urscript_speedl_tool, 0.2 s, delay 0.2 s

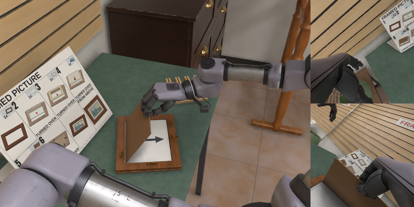R -30 684 805, -63 77 -4, -75 -63 -20, 0, tips 15 39 124, 21 53 125, 5 52 124, -11 49 121, -29 49 109. L -266 548 283, 0 100 0, 94 0 -33, 96, tips 15 12 123, 26 -105 124, 5 -106 125, -16 -106 122, -40 -102 103. Camera 1667, -1 62 78, 100 1 0

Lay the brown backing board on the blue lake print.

speedl(in_tool([0.003, -0.001, 0.000, 0.05, -0.02, 0.04]), a=5) # right
rq_move(255) # right
set_thumb([0.000, -0.016, 0.001]) # right
set_index([0.000, 0.016, 0.007]) # right
set_middle([0.000, 0.010, 0.001]) # right
set_ring([0.000, 0.010, 0.000]) # right
set_little([0.000, 0.000, 0.000]) # right
speedl(in_tool([0.000, 0.000, 0.000, 0.00, 0.00, 0.00]), a=5) # left
rq_move(0) # left
set_thumb([0.000, 0.000, 0.000]) # left
set_index([0.000, 0.000, 0.000]) # left
set_middle([0.000, 0.000, 0.000]) # left
set_ring([0.000, 0.000, 0.000]) # left
set_little([0.000, 0.000, 0.000]) # left
